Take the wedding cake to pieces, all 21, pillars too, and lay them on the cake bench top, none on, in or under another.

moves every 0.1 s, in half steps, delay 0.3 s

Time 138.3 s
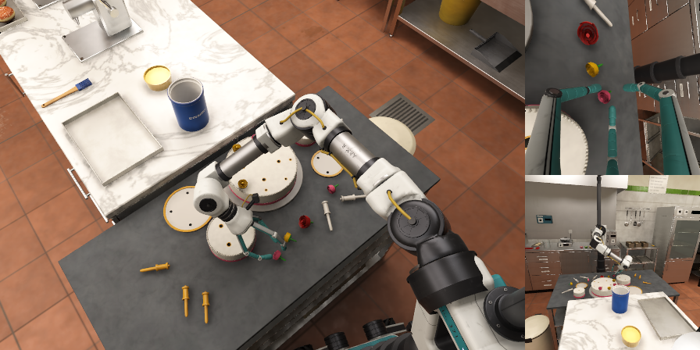C559 R503794366562575477509464407054t500466699i528516699m471516699e529701417

R466440577504472537500
R466450583504472537500
R466460589504474537500
R463470592504474537500e556478520
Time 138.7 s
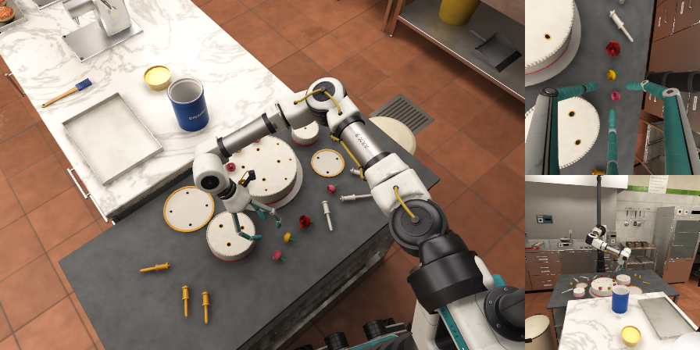C559 R497783379548587486529469409063t500462699i533519699m467519699e538693423

R462480593504474537500e556484517
R459488596503472538500e556488514
R459500596503472538500
R463512592504474537500
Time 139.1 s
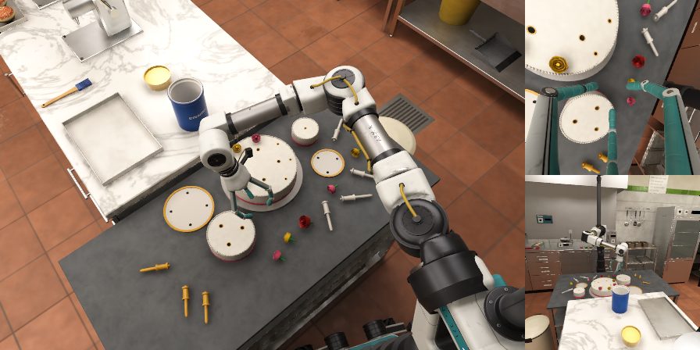C559 R489777395530595494549479415063t500462699i533519699m467519699e548687426

R471524572504480528500
R480530547502486521500
R489524526502492513500
hold
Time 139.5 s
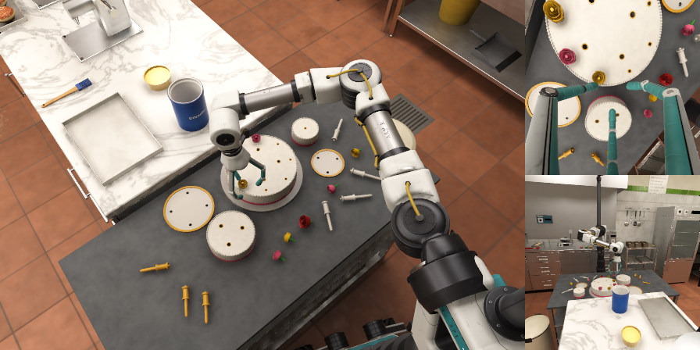C559 R480778412510600498565492424063t500462699i533519699m467519699e557685428

hold
hold
hold
hold
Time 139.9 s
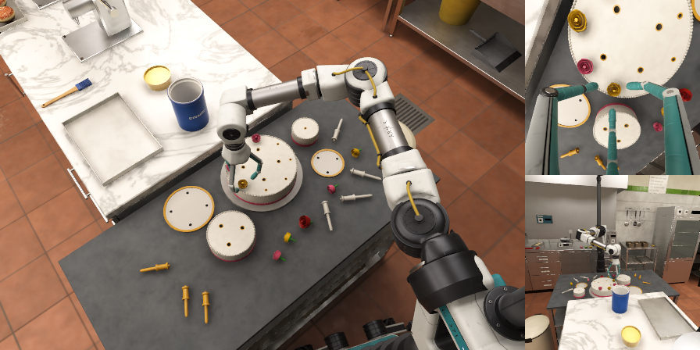C559 R476782419501600500570499428063t500462699i533519699m467519699e560684429

hold
R501496493
hold
hold
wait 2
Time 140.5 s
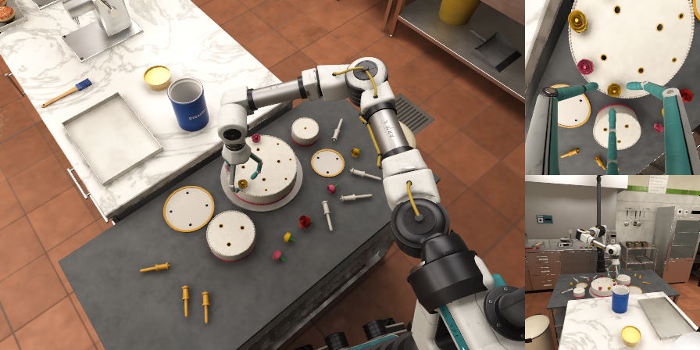C559 R476782419500600500570500428063t500462699i533519699m467519699e560684429

R506518500t500505500i495497500m504498500
R508536500t500510500i491495500m509495500
R508540500t500511500i490494500m510495500
R507530498t500511500i490494500m510494500
R504516498t500511500i490494500m510494500
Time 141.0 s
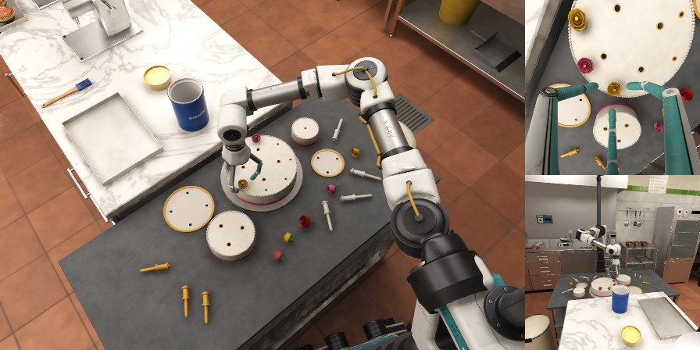C559 R476783418500600500570500428060t500463699i532518699m468518699e560684429

Rt500502500i499500500m501500500
Rt500503499i494497498m504498499
R503496497t500505498i490494496m508496497
R503484497t500504499i493496498m506496498
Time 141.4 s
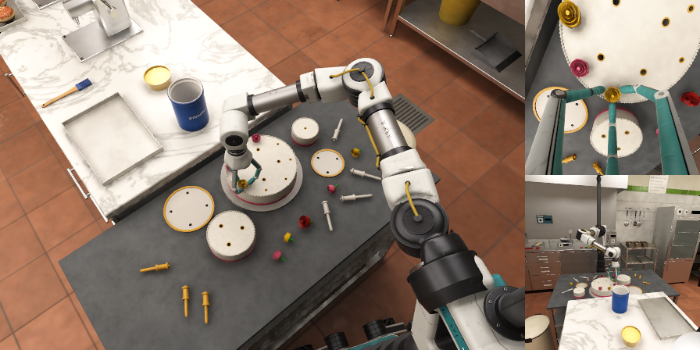C559 R477789418500600500570500428030t500479699i519511700m481511699e559684429

R503470497t500505499i492495498m506496498
R501452499t500506498i491495497m507496498
R501442499
R501454499t500506499i492495498
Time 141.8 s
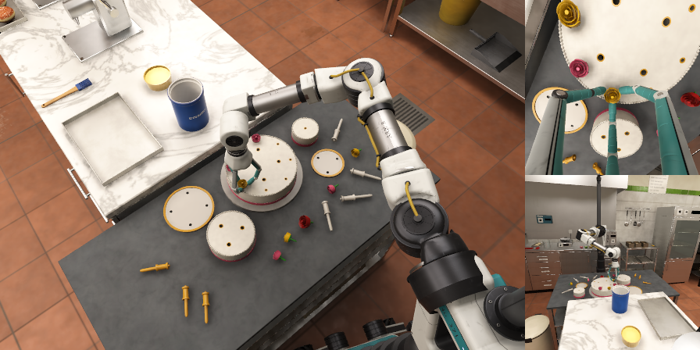C559 R477789418500600500570500428027t500479699i517510699m483510698e559684429

R503474497
hold
hold
hold
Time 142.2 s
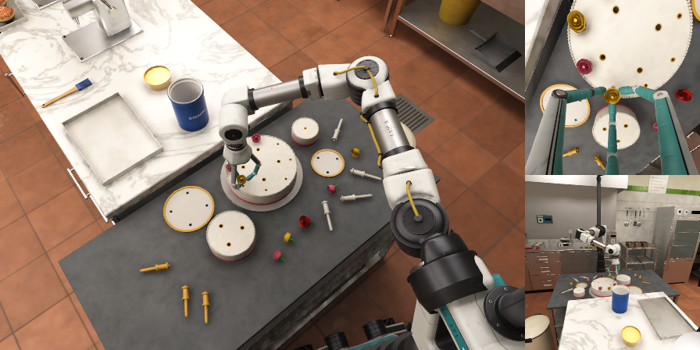C559 R477781418500600500570500428027t500480698i517510699m483510698e561683429

R502496472493496502500t500504499i494495498m505497499
R500496442484492502500t500503499i495496498m504498499e494512500
R497498410476488502500t500502499i496497498m503499499
R494498390470484502500i496497499
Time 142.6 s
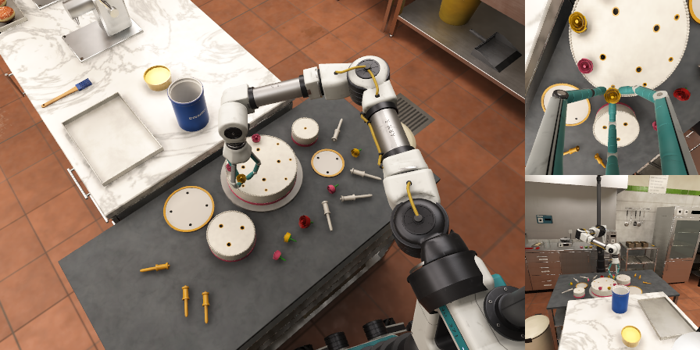C559 R477780418500600500570500428027t500480699i517510699m483510698e561683429

R495500380466482501500
R498500374465482502500i496497499
R499506373465482502500
R499510373463482504500
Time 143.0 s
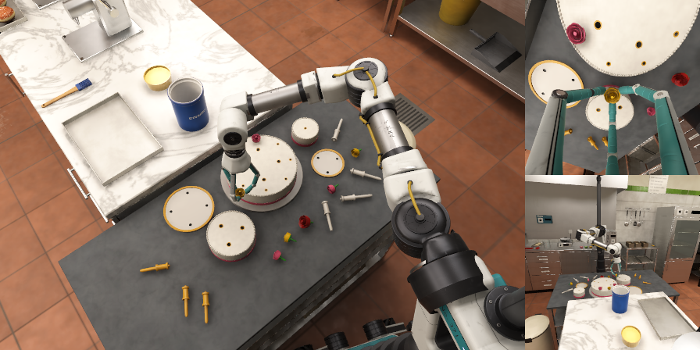C559 R476780403500599486575491434028t500479699i518510699m483510699e560685429

R499518373463480504500
R499526376463482504500t500502500m502499500
R498536377463482504500
R496546378465482502500i497498499
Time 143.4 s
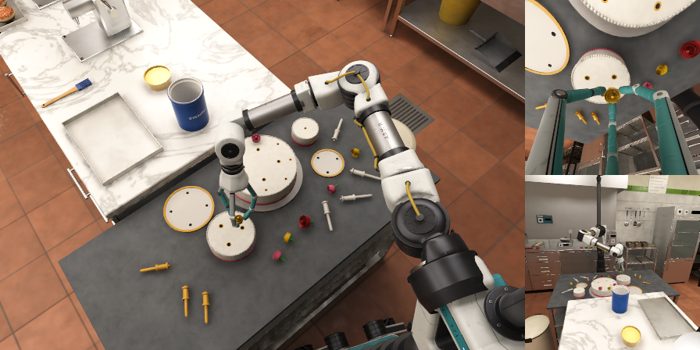C559 R475782380501594466582480446028t500479699i518510699m483510699e556686428

R496554381465482502500
R495558383465482502500
R497560387465482502500
R497558395466484504500
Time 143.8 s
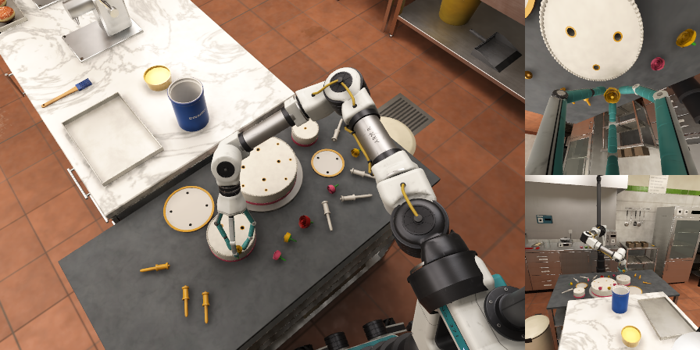C559 R475788358505585448587471461028t500479699i518510699m483510699e548689426

R499558425477490503500
R500558462486494503500e458528477
R500548494e476518485
R498536511
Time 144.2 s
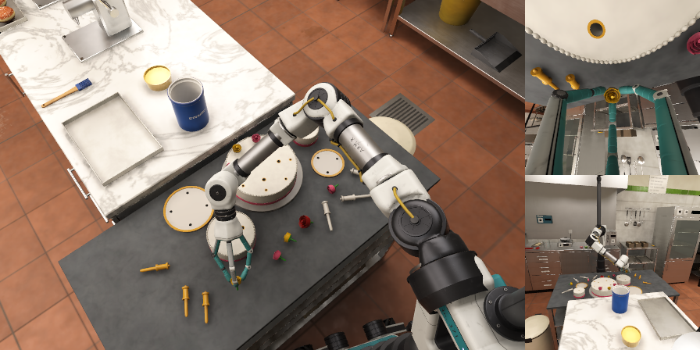C559 R474797338511573433591465477028t500479699i518510699m483510699e537697422

R500520511
hold
hold
hold
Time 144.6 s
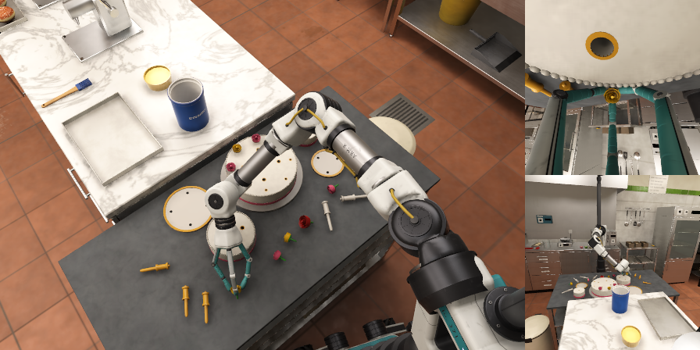C559 R473806337511570430592465480028t500479699i518510699m483510699e531701418

R503494500i498498499m501498499
R503492500t500501500i499499500m500499500
R503488500t500499500i501500500m500501500
R504484498t500499500i501501500m499501500
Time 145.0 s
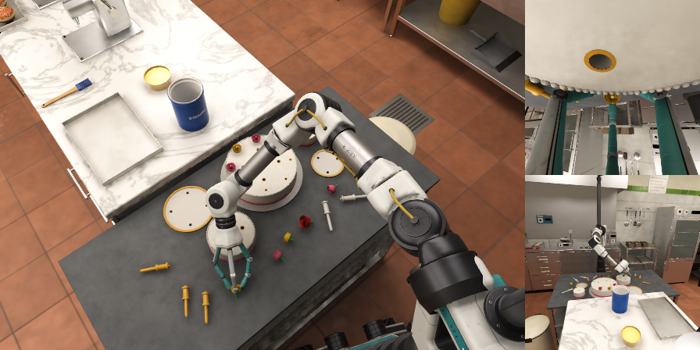C559 R474806337511570430592465480028t500479699i518510699m483510699e531701418

R503466500t500498500i502501500m498501500
R504446507503500500500t500497500i502501500m497501500
R507422531509498503500t500494500i505503500m495503500
R507408556513498504500t500489500i510506500m490506500
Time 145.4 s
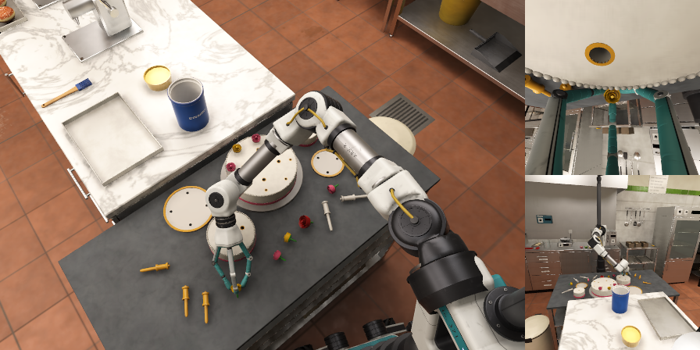C559 R474805337511570430592465480031t500478699i519511699m482511699e532700419

R511406582519496504500t500488500i512507500m488507500
R514408596521494504500
R515418607523494505500
R515428616526494505500
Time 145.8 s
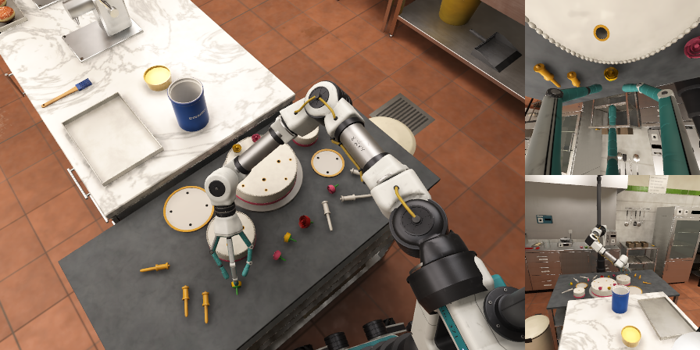C559 R474793344510574434592468478051t500467699i527515700m473516699e537696422

R519444625526494505500
R522458631524494504500
R522474637523494505500e544490511
R520486637523494505500
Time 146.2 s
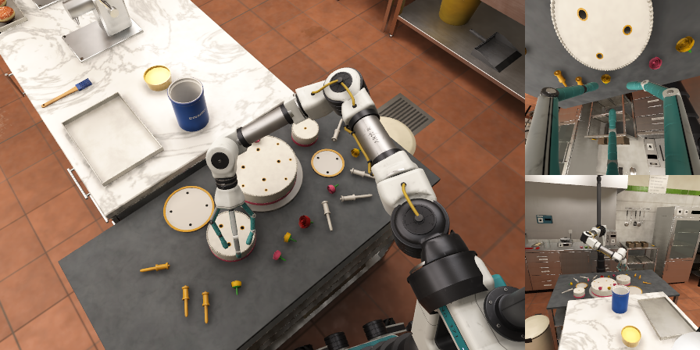C559 R476780363509583445594474477063t500462699i533519699m467519699e548690426

R515492635523494505500
R514494631526494505500
R515494630526494505500
R518494630526494505500
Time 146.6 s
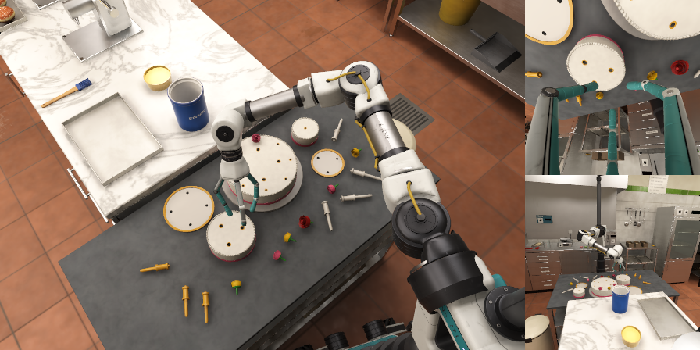C559 R479777388508590456595480477063t500462699i533519699m467519699e557687428

R519496631523494505500e514498502
R518496632523494505500e514502502
R517498634524496506500
R518500635524496506500
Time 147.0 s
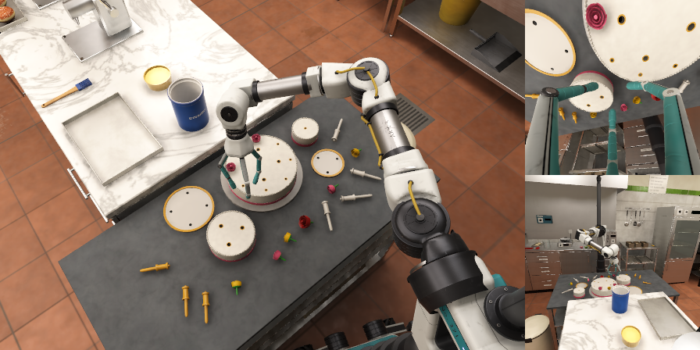C559 R481776408507594468596486478063t500462699i533519699m467519699e562685429

R521504635526496505500
R522506634526494505500
R519510631526494505500
R516512625524494506500
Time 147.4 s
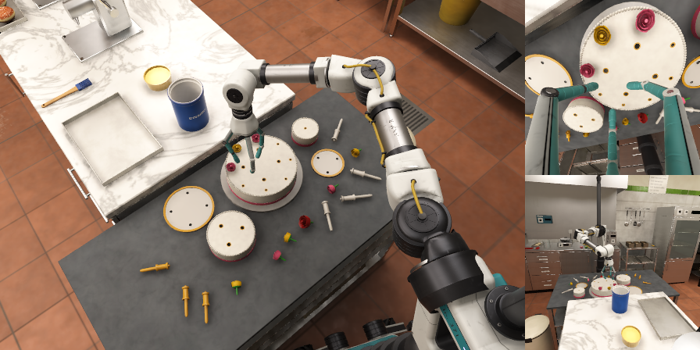C559 R483777436504598482598492479063t500462699i533519699m467519699e565684430

R514518599520496505500
R510522568513498504500
R507518534
R505508513504500501500
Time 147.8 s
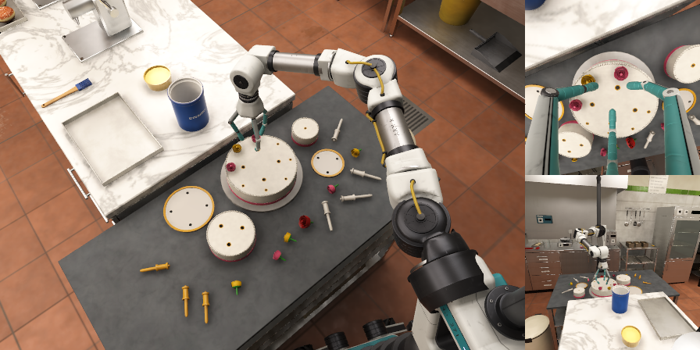C559 R486779459501600495598498482063t500462699i533519699m467519699e566683430

hold
hold
hold
hold
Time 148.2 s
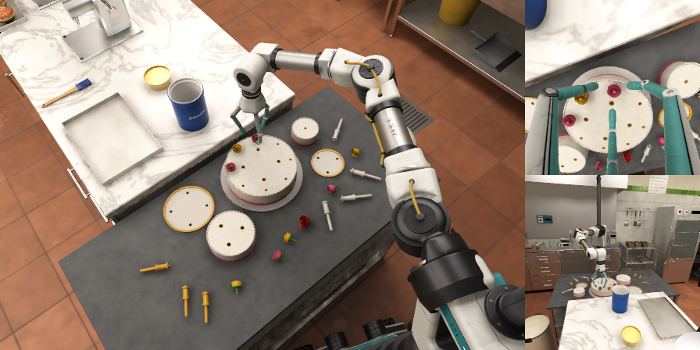C559 R486782466500600499598500482063t500462699i533519699m467519699e565683430

R503518497t500505500i495498500m504498500e484516499
R506536497t500511500i490495500m509495500
R506542497t500512500i490494500m510494500
R506530497t500512500i490494500m510494500
R506514497t500511500i490494500m510494500
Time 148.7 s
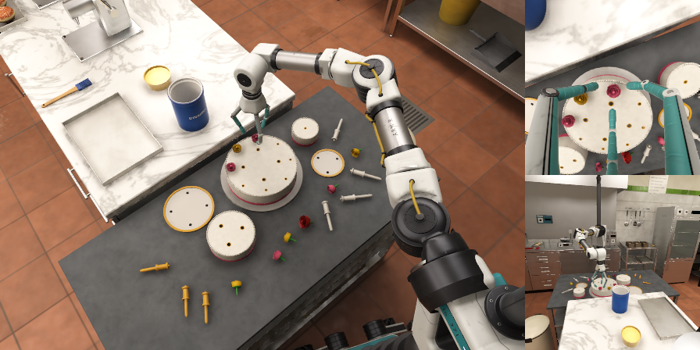C559 R487783466500600500598500482061t500463699i532518699m468519699e565683430

Rt500501500i499499500m501500500
Rt500504499i494497498m505497499
R503496497t500509497i489494496m510494497
R501484496t500511497i486492496m513492496
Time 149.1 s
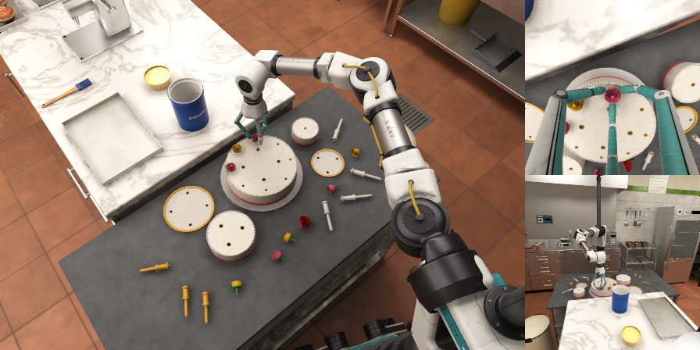C559 R487789466500600500598500482030t500480699i519511700m481511699e564685429

R501470496
R503452497i488493496
R503444497
R503454497
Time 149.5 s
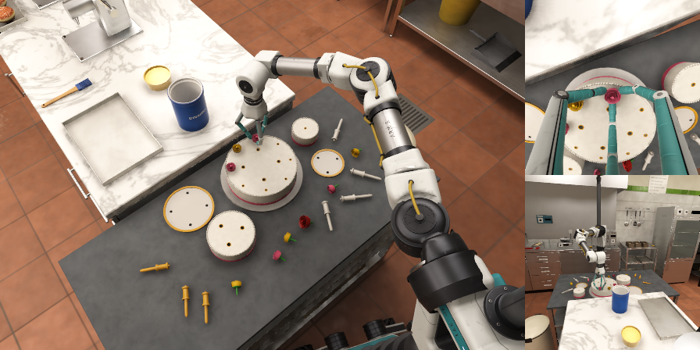C559 R487789466500600500598500482027t500481699i517510699m482510699e564685430

hold
hold
R501496499
R501496499
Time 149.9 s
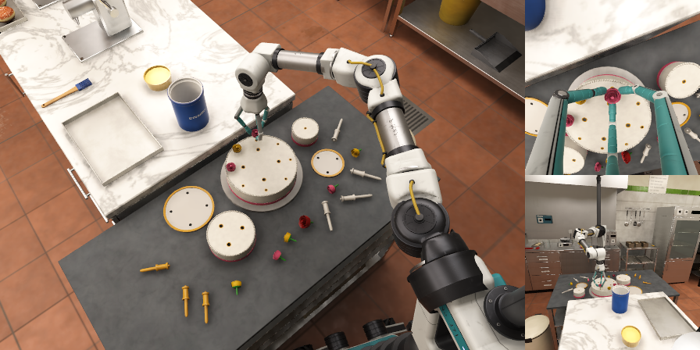C559 R487781467500600500598500482026t500481699i517510699m482510699e567683430

hold
R514494505506498497500t500507498i491494497m509495497
R536490523511494494500t500505498i493495497m507496497
R564486543519490488500t500504499i494496498m506497498e520496502
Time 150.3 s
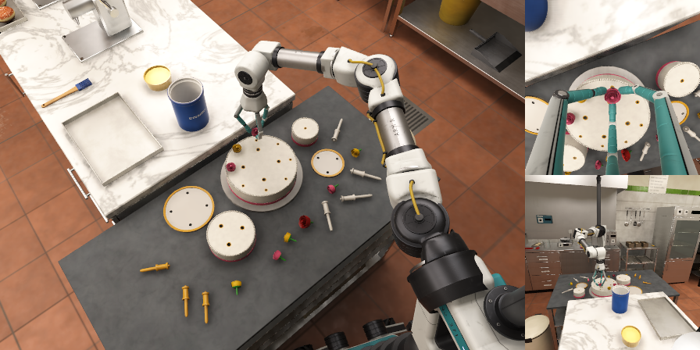C559 R487780467500600500598500482026t500481699i517510699m482510699e567683430

R588486564526488484500t500504499i495497498m505497498
R600498575532486481500t500503500i496497499m504498499
R604510579533484479500i496498499m503498499
R604526579535484478500
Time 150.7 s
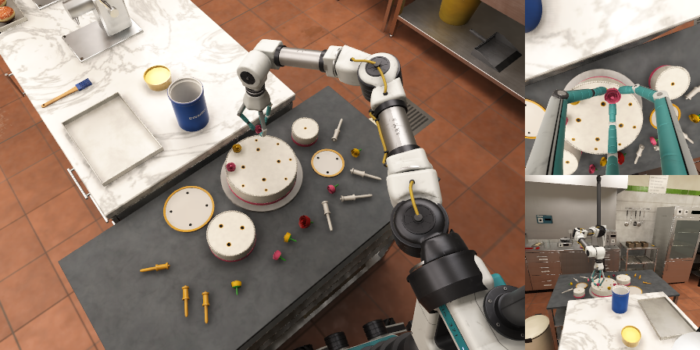C559 R492779471503600506599498485027t500480699i517510699m482510699e569681430

R606538578535484478500t500503499i496498499e516488498
R607546576533484479500i497498499m503498499e511496500
R605550575533484479500e507498498
R605550572533484479500e497500500
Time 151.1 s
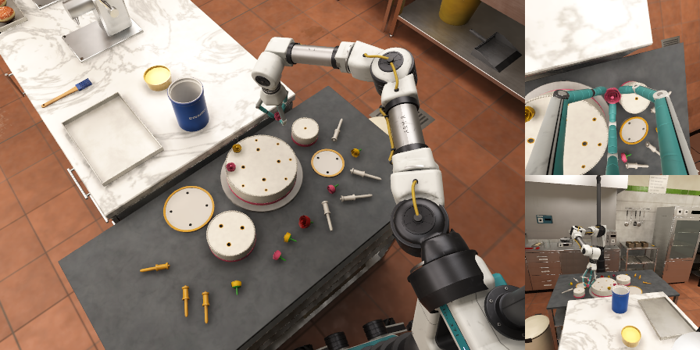C559 R510780486513596525599488493028t500480699i518510699m482511699e576677430

R604550570533484479500t500502499m502498499e489502500
R601552571533484479500e477508501
R604554573533484479500e468518502
R588558564529486484500
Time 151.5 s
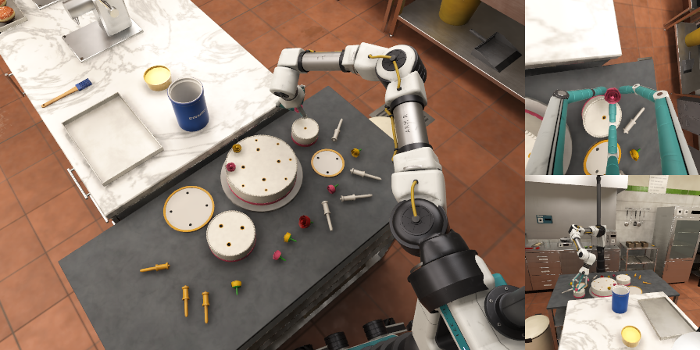C559 R528787501521587544597477498028t500480699i518510699m482511699e579675429

R562560542519490488500
R532554513511494494500
R508540491
R501524482
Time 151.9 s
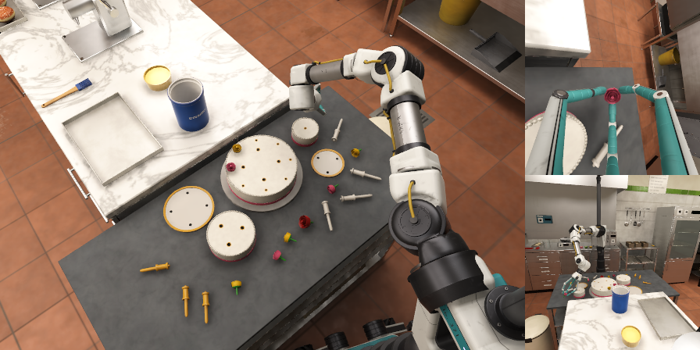C559 R545796515526574562594466501028t500480699i518510699m481510699e576676429

R498512484
hold
hold
hold
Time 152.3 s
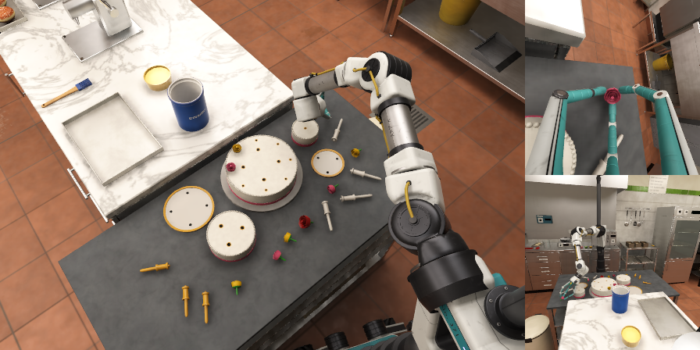C559 R548804517526570566593464502028t500480699i518510699m481510699e570680430

hold
hold
hold
R500498494
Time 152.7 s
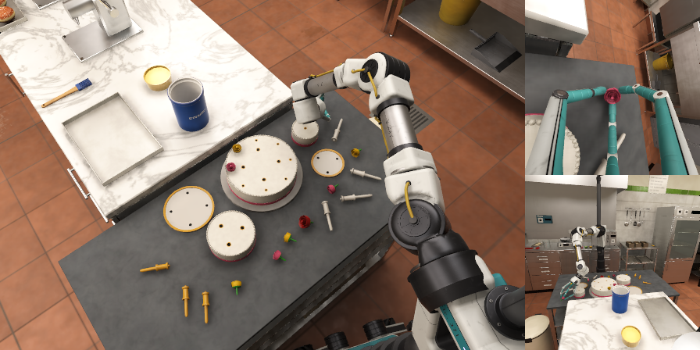C559 R548804516526570566593463502028t500480699i518510699m481510699e570680430

hold
hold
hold
R500494494t500502500i498499499m502499500
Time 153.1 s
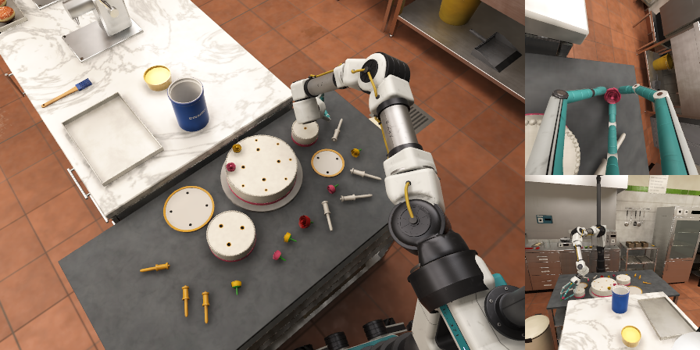C559 R548804516526570566593463502028t500480699i518510699m481510699e570680430

R500492494t500501500i499500500m501500500
R501490496t500499500i501500500m499500500
R501484496t500498500i501500500m499500500
R503466494t500498500i502501500m498501500
R494444489497502503500t500497500i502501500m498502500
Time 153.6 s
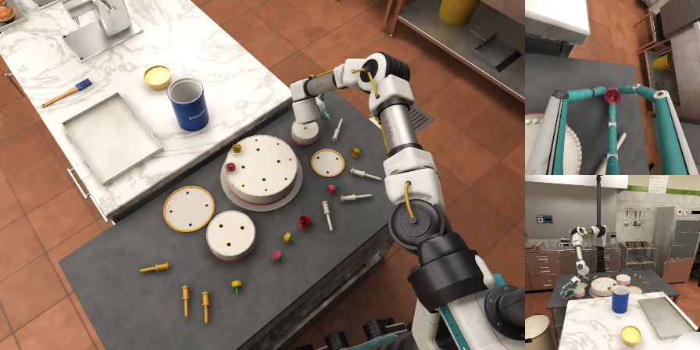C559 R548804515526570566593464502029t500480699i518510699m481511699e570680430

R469430471490506507500t500494500i506504500m494504500e537478499
R439424451483510512500t500488500i510506500m490506500e534484499
R415426433478514515500t500487500i511507500m489506500e523494499
R404428426475516515500i508505500
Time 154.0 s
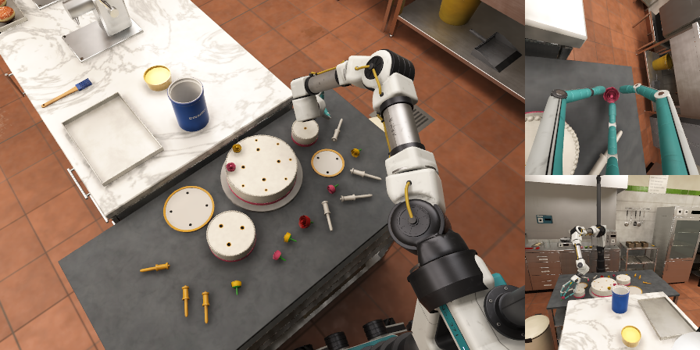C559 R548800515526571566593464502034t500477699i520511699m479512699e573677430

R399432424474516516500
R397434425472516518500
R396440424472518518500e479518502
R393448421472518518500e466526504
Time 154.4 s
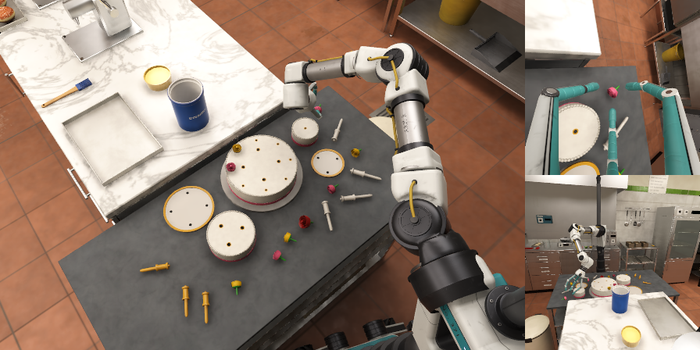C559 R536789505525579556596471499062t500462699i532518699m468519699e579674429

R390460418474518519500e455530504
R389470420474518519500e445532503
R389484420474518519500e438536502
R387494421472516518500e429538499
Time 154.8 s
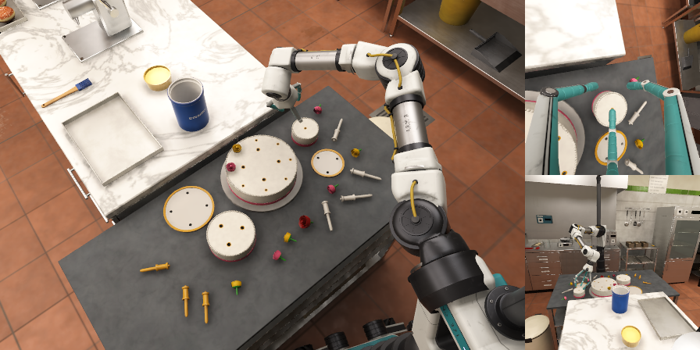C559 R518780491521589540598481493064t500462699i533519699m467519699e577675429

R389502417472516518500e429538496
R390504416474516519500
R393504415474518519500
R397502420475516518500
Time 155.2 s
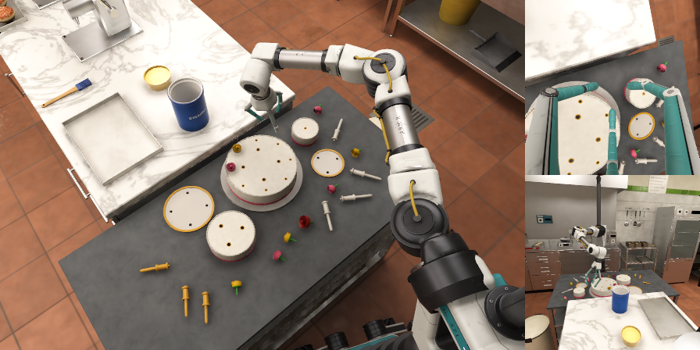C559 R499777477514596523598490485064t500462699i533519699m467519699e569680430

R417508436479514513500
R441516455485508510500
R470514474
R490506488496502504500
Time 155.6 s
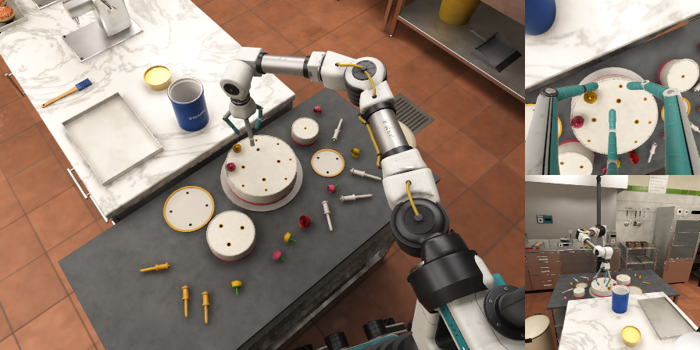C559 R479779462505600507597497477064t500462699i533519699m467519699e558684429

R500500494
hold
hold
hold
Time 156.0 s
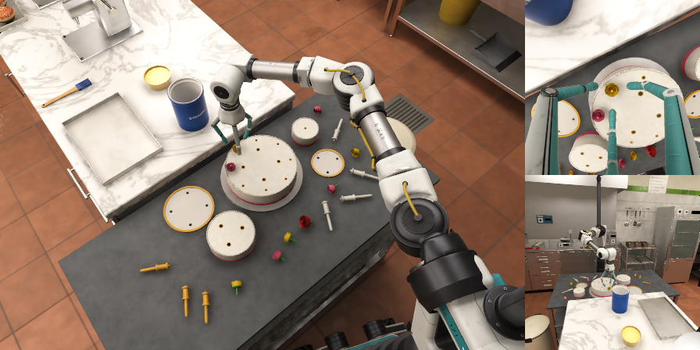C559 R471782455501600500596499473064t500462699i533519699m467519699e553687428

hold
hold
R504494498
R506494500
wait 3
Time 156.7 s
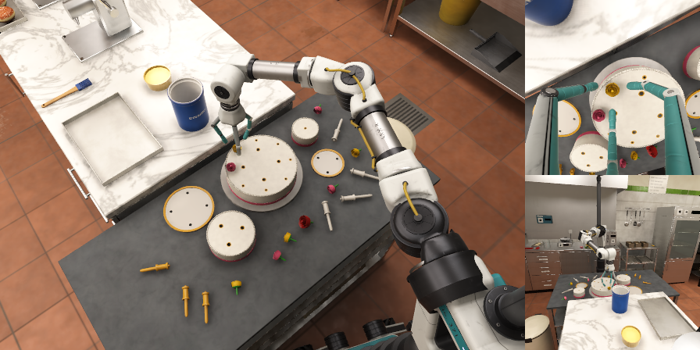C559 R471782455500600500596500473064t500462699i533519699m467519699e553686428

R501520499t500502500i498499500m502499500
R500538500t500508500i493496500m507496500
R501544501t500511500i490494500m510495500
R501532501t500511500i490494500m510495500
Rt500511500i490494500m510495500
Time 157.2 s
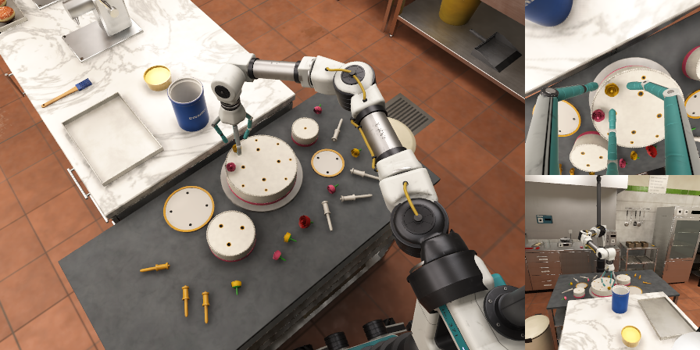C559 R471783456500600500596500473063t500462699i533519699m467519699e554686428

R503504497t500511500i490494500m509494500
Rt500502500i497498500m502498500
R503496497t500504498i494497497m507495497
R503484497t500506498i492496497m509494497
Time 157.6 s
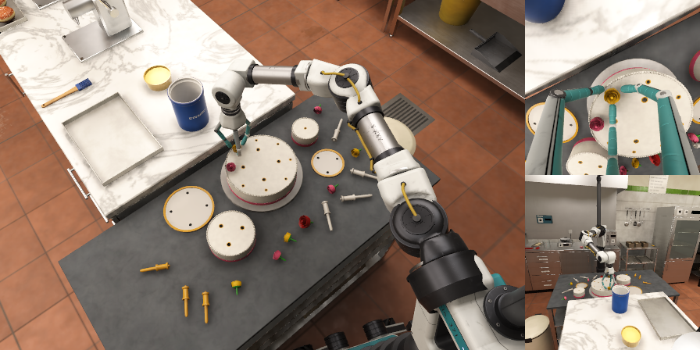C559 R471789456501600500596499473034t500477699i520512699m479512699e551688427

R503470497t500506498m508495497
R504450496i494496498
R504442496
R504454496
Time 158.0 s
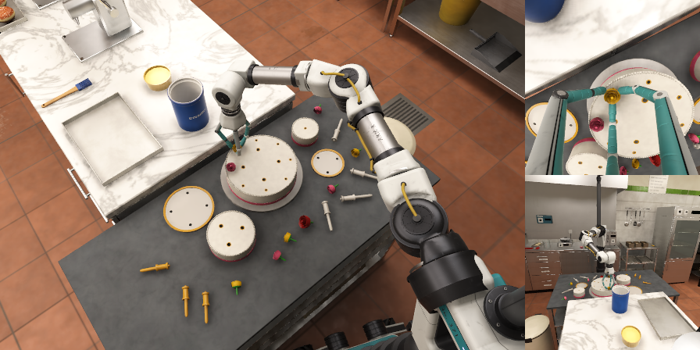C559 R471789456501600500596499473027t500480699i516509699m482510699e551688427

hold
hold
hold
hold
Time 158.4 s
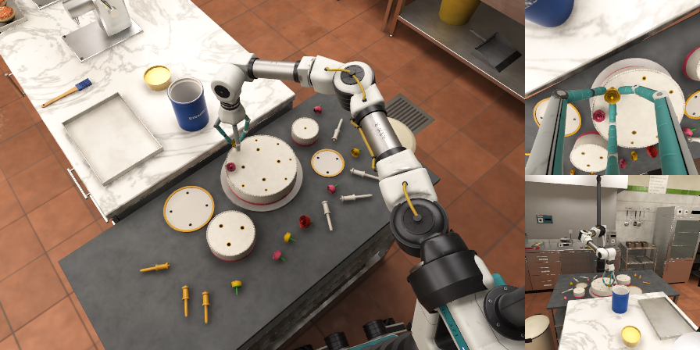C559 R471781456500600500596500473027t500480699i517509699m482511699e554686428

R487482476494504500500t500505499i494497498m506496498
R470470453487510502500t500503499i496498499m505497499
R452458422479516502500t500502499i497499499m503497499
R443458405473520502500i498499499m503498499
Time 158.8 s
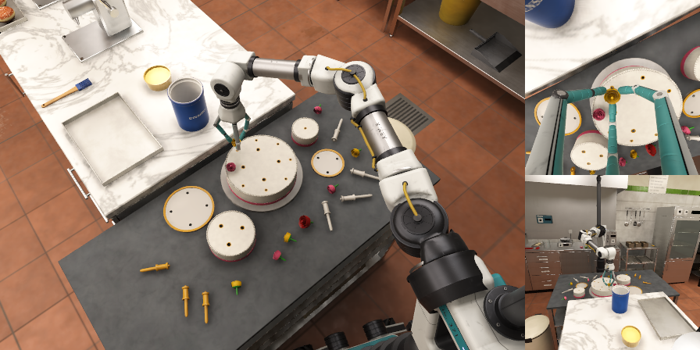C559 R471780456500600500596499473027t500480699i517509699m482511699e554686428

R436464393468522502500t500502500
R433478393468524502500
R432500392468524502500
R432518392468524502500
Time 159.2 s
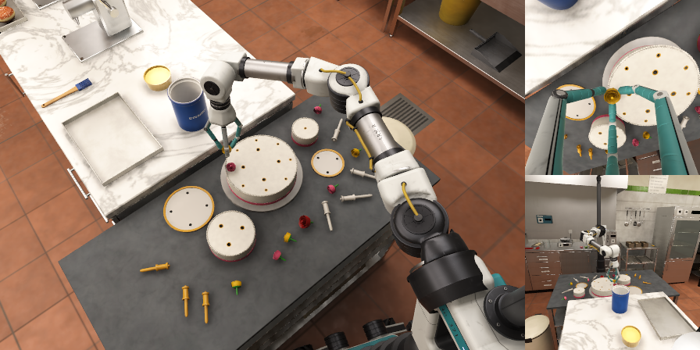C559 R463774442499599488593497464028t500480698i517510699m482511699e550687427

R435536392468522502500
R435546394469522504500
R435552397469522504500i498499500m502498499
R433556399469522504500e444538469
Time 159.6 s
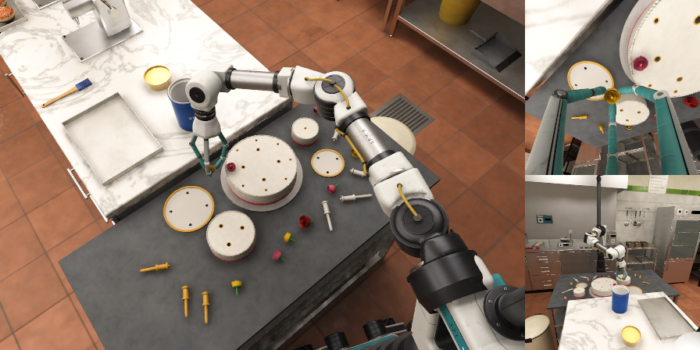C559 R450775422495595470588490453028t500479699i517509699m482511699e541690424

R436556399469522504500
R438556397470522502500
R436554396470522502500
R436556393470522502500
